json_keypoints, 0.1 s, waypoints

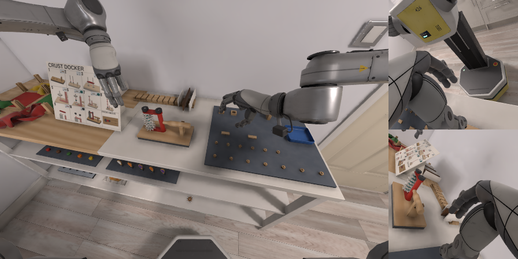R 511 -128 208, 31 28 -91, 66 62 42, 58, tips 12 14 134, 26 88 135, 7 88 136, -11 43 71. L 536 262 275, 1 0 -100, 87 48 1, 63, tips 12 -11 134, 26 -91 135, 7 -91 135, -11 -44 71. Base. Head 0 46. Camera 136 0 529, 70 0 -72, 0 -100 0
{"right": {"points": [473.0, -162.1, 316.4, 485.0, -152.5, 191.1, 536.6, -103.8, 224.2], "thumb": [12.5, 13.6, 134.3], "index": [25.7, 88.0, 135.4], "middle": [6.8, 88.2, 135.5], "ring": [-10.8, 43.1, 71.3]}, "left": {"points": [535.0, 261.7, 395.2, 572.3, 281.9, 275.4, 499.3, 241.5, 274.9], "thumb": [12.1, -11.1, 133.8], "index": [25.7, -90.9, 135.2], "middle": [7.0, -90.7, 135.0], "ring": [-10.6, -43.6, 71.3]}, "base": [0.0, 0.0, 0.000], "head": [0.002, 0.797]}

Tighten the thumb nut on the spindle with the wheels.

{"right": {"points": [469.8, -165.9, 322.7, 476.5, -160.2, 194.7, 537.1, -104.2, 232.6], "thumb": [11.5, 6.0, 134.3], "index": [25.7, 96.2, 135.4], "middle": [6.8, 96.3, 135.6], "ring": [-10.8, 43.1, 71.4]}, "left": {"points": [528.3, 267.5, 401.2, 568.9, 293.6, 281.1, 486.7, 241.8, 281.3], "thumb": [10.6, -2.5, 133.8], "index": [25.7, -99.1, 135.2], "middle": [7.0, -99.4, 135.0], "ring": [-10.6, -43.7, 70.5]}, "base": [0.5, 0.4, 0.000], "head": [0.003, 0.797]}
